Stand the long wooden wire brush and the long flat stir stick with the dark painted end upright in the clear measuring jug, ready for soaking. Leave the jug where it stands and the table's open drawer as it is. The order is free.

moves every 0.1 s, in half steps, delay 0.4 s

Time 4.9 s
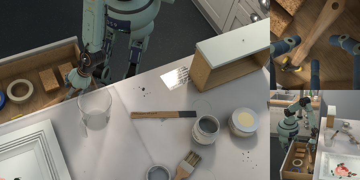C558 R449807435458591491560520422056t500464647i531518647m469518647e484675482

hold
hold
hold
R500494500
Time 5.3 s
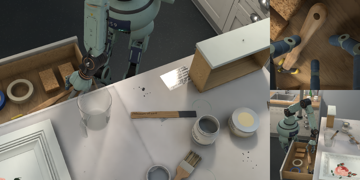C558 R449811436457590491561521423056t500464647i531518647m469518647e484677480

R499488498
R496484498
R493484501502498499500
R487484500
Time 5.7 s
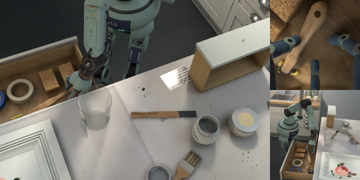C558 R449811436457590491561521423056t500464647i531518647m469518647e484677480

R483486499500498500500
R480490499500496500500
R482494500500496500500
R489498499
